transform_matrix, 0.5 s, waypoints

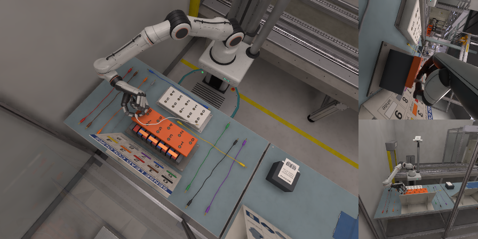R 721 -174 139, 72 58 -39, -62 78 2, 1, tips 20 50 154, 26 80 158, 9 64 89, -15 61 80, -31 59 72. Base. Camera 942 166 1113, -32 -14 -94, -54 84 5
matrix: -0.318 -0.621 0.717 0.721 -0.234 0.784 0.575 -0.174 -0.919 0.015 -0.394 0.139; gripper: 0.001; thumb: 0.020 0.050 0.154; index: 0.026 0.080 0.158; middle: 0.009 0.064 0.089; ring: -0.015 0.061 0.080; little: -0.031 0.059 0.072
base: 0.000 0.000 0.000

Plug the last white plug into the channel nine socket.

matrix: -0.316 -0.621 0.717 0.720 -0.233 0.784 0.576 -0.174 -0.920 0.015 -0.392 0.140; gripper: 0.013; thumb: 0.024 0.043 0.154; index: 0.025 0.091 0.157; middle: 0.009 0.062 0.103; ring: -0.015 0.057 0.091; little: -0.031 0.057 0.079
